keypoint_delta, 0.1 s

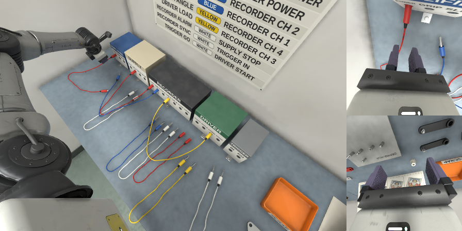R 437 553 -280, 0 100 0, -64 0 76, 94. L -390 596 676, -8 92 38, 66 34 -67, 26. Base. Head 50 62. Camera 1510, 0 88 47, 100 0 0

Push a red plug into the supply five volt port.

R500500500 L489500480506500491516507491
